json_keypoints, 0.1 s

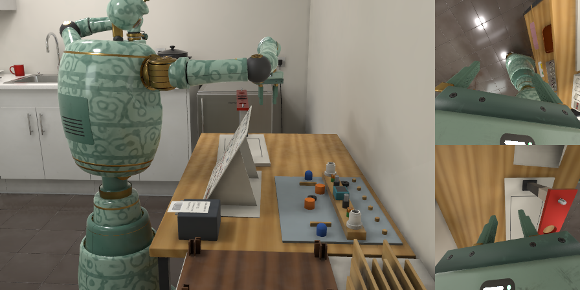R 499 -374 260, 0 1 -100, -77 64 1, 45. L 394 295 369, 0 -1 -100, 0 -100 1, 110. Base. Camera -1000 -1362 609, 73 62 -28, 64 -77 -2
{"right": {"points": [499.0, -375.1, 379.6, 523.7, -394.6, 259.3, 474.1, -353.3, 259.8]}, "left": {"points": [394.0, 295.7, 488.8, 394.0, 230.0, 369.1, 393.9, 360.0, 368.4]}, "base": [0.0, 0.0, 0.000]}

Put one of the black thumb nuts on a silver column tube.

{"right": {"points": [478.9, -419.5, 350.5, 504.7, -437.5, 230.3, 452.7, -399.3, 230.7]}, "left": {"points": [394.0, 295.5, 488.8, 394.1, 230.0, 369.1, 394.0, 360.0, 368.5]}}
